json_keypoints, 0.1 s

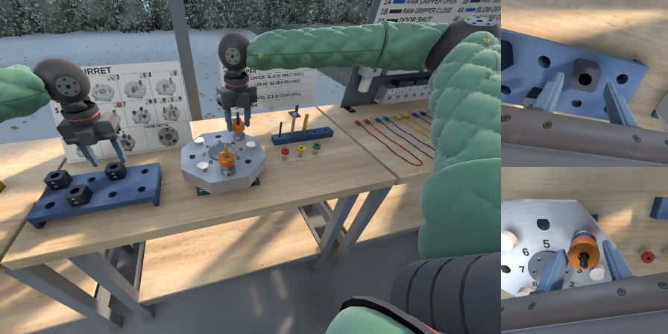R 692 -246 126, 0 0 -100, 7 -100 0, 51. L 699 135 102, 0 0 -100, -16 -99 0, 58. Base. Camera 139 -36 457, 69 -31 -66, -41 -91 0
{"right": {"points": [692.4, -245.3, 245.5, 689.6, -210.0, 125.4, 694.8, -281.2, 125.6]}, "left": {"points": [698.9, 135.3, 221.9, 692.5, 96.3, 102.1, 704.9, 173.2, 101.7]}, "base": [0.0, 0.0, 0.000]}

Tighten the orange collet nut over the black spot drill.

{"right": {"points": [691.8, -245.4, 244.8, 687.3, -230.5, 124.8, 695.7, -260.7, 124.8]}, "left": {"points": [698.9, 135.1, 221.6, 692.5, 96.2, 101.7, 704.9, 173.1, 101.4]}, "base": [0.0, -0.1, 0.000]}
